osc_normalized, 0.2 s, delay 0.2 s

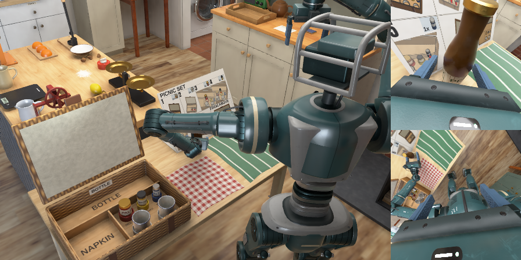R 288 14 636, 0 0 -100, 0 -100 0, 110. L 464 371 76, 90 -11 -43, -13 -99 -2, 84. Base. Camera -848 415 1102, 80 -2 -60, -2 -100 1

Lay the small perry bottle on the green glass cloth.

[0.000, 0.000, 0.000, 0.000, 0.000, 0.000, -1.00, 0.000, 0.000, 0.000, 0.000, 0.000, 0.000, 0.26, 0.000, 0.000, 0.000]
